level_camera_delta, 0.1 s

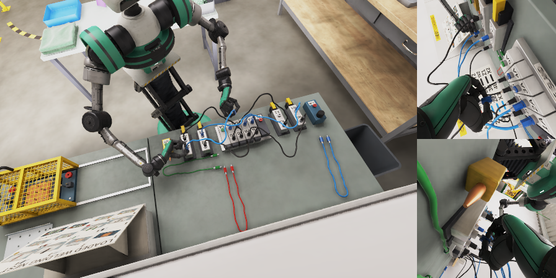R -188 901 416, 96 22 16, -16 2 99, 1, tips 20 35 106, 18 57 108, 7 45 63, -10 43 56, -22 41 51. L 62 845 564, 68 34 -65, 69 1 73, 2, tips 17 -35 105, 19 -58 109, 6 -45 63, -11 -43 56, -22 -42 51. Base. Camera 992, -8 89 45, 100 9 0

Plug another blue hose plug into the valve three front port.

R500500500500500500499t501514493i504485489m500500500r500500500l501499501 L500500500500500500498t501493497i501508496m500500500r500500500l500500500 B500500500
